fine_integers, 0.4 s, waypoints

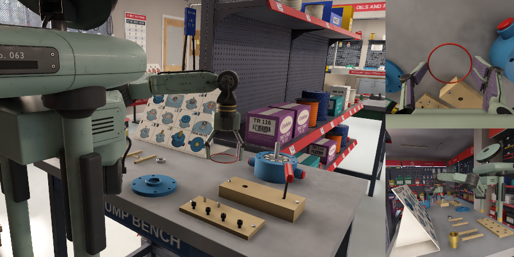R 660 -75 78, 0 0 -100, 67 -74 0, 92. Base. Camera -161 -561 399, 78 58 -24, 61 -79 3
66049,-7492,7758,29297,11266,10,9214,0,0,0

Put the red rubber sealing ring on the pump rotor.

67488,-8707,13385,29325,11268,12,8867,4,2,0
